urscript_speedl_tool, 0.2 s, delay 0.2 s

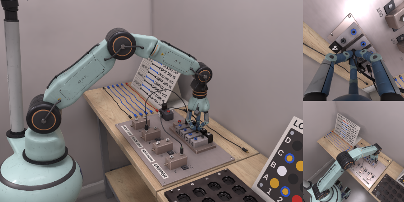R 190 678 1127, -1 100 0, -73 -1 69, 6, tips 0 -10 146, 10 7 146, -9 6 146. Camera 755, -1 44 90, 100 2 0

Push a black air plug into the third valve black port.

speedl(in_tool([-0.003, -0.004, 0.020, 0.00, 0.00, 0.00]), a=5)
rq_move(213)
set_thumb([0.000, 0.000, 0.000])
set_index([0.000, 0.000, 0.000])
set_middle([0.000, 0.000, 0.000])
